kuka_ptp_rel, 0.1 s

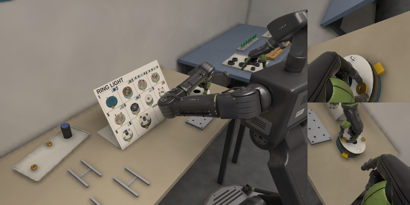R joints 89 85 -66 137 102 -68 10, 328 -230 1040, 0 2 -100, 71 71 1, 72, tips 15 -12 123, 15 105 124, 7 44 75, -10 40 67, -21 39 59. L joints 67 28 -71 113 51 -75 38, 451 -5 907, 1 0 -100, -75 66 -1, 10, tips 15 -29 124, 16 -64 125, 6 -45 64, -10 -41 58, -22 -41 53. Torso joints 384. Base. Camera -372 857 1614, 71 -44 -55, -54 -84 -2

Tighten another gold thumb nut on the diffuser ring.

R: GRIP(71.7)
L: GRIP(16.8)
L: SET_thumb({thumb_x 0.0, thumb_y 1.2, thumb_z 0.0})
L: SET_index({index_x 0.1, index_y -1.1, index_z 0.0})
L: SET_middle({middle_x 0.0, middle_y 0.0, middle_z 1.2})
L: SET_ring({ring_x 0.0, ring_y 1.0, ring_z 1.2})
